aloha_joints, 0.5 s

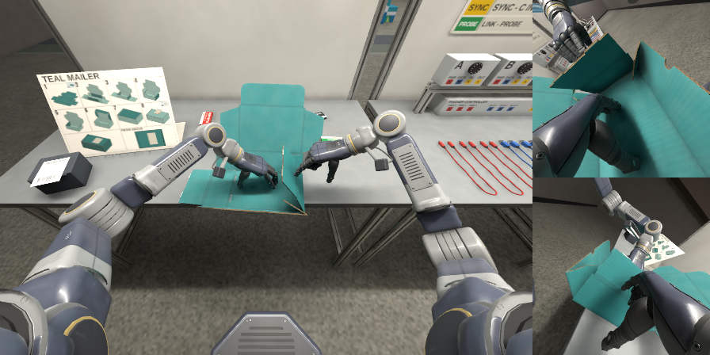R joints 42 59 -54 78 95 -89 -60, 511 -140 950, 2 23 -97, 7 97 23, 66, tips 15 -13 123, 16 93 126, 6 43 74, -10 40 66, -22 39 60. L joints 27 67 -74 70 93 -71 -53, 531 32 875, 1 -3 -100, -4 100 -3, 96, tips 15 9 122, 21 -104 125, 4 -106 125, -12 -107 121, -28 -104 102. Torso joints 541. Base. Head 0 49. Camera 110 0 1400, 66 0 -75, 0 -100 0
[0.463, 1.171, -1.290, 1.217, 1.616, -1.239, -0.929, 1.00, 0.015, 0.009, 0.122, 0.021, -0.104, 0.125, 0.004, -0.106, 0.125, -0.012, -0.107, 0.121, -0.028, -0.104, 0.102, 0.735, 1.030, -0.935, 1.357, 1.650, -1.561, -1.046, 0.69, 0.015, -0.013, 0.123, 0.016, 0.093, 0.126, 0.006, 0.043, 0.074, -0.010, 0.040, 0.066, -0.022, 0.039, 0.060, 0.541, 0.000, 0.000, 0.000, 0.001, 0.850]

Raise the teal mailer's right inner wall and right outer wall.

[0.454, 1.171, -1.303, 1.204, 1.608, -1.248, -0.931, 1.00, 0.016, 0.008, 0.123, 0.021, -0.105, 0.124, 0.005, -0.105, 0.126, -0.012, -0.107, 0.121, -0.028, -0.105, 0.102, 1.065, 0.808, -0.819, 1.309, 1.795, -1.668, -1.291, 0.73, 0.015, -0.013, 0.123, 0.015, 0.103, 0.124, 0.006, 0.044, 0.075, -0.010, 0.040, 0.066, -0.021, 0.039, 0.060, 0.540, 0.000, 0.000, 0.000, -0.001, 0.850]
